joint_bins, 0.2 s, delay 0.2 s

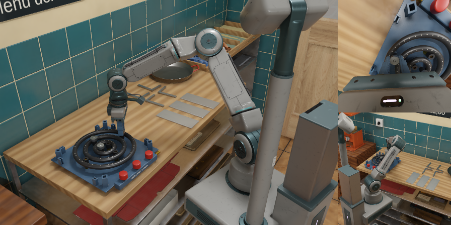R joints 14 41 63 98 -40 66 -167, 511 243 77, 0 0 -100, -74 67 0, 24. Torso joints 455. Base. Camera -450 825 845, 64 -56 -53, -66 -76 0

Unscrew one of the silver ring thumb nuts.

128 128 128 128 128 128 127 84 128 128 128 128
